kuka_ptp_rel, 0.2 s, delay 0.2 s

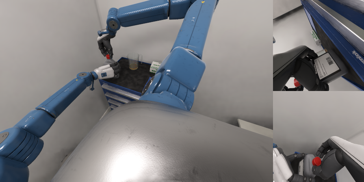R joints 23 112 -27 117 83 -49 41, 585 -634 230, -1 -1 -100, 97 -25 0, 46, tips 21 33 176, 30 100 178, 5 100 178, -18 101 173, -39 104 155. L joints 72 -22 -95 53 -18 27 6, 581 -630 106, 38 -90 -21, 92 39 1, 110, tips 22 -2 177, 29 -133 178, 6 -133 178, -18 -133 173, -39 -131 154. Torso joints 455. Camera 88 -79 605, 26 -60 -76, -92 -40 0

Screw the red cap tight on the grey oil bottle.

R: PTP_REL {A1 3.70, A2 -2.76, A3 -2.01, A4 -3.66, A5 9.99, A6 -2.36, A7 -19.43}
R: GRIP(46.0)
L: GRIP(94.9)
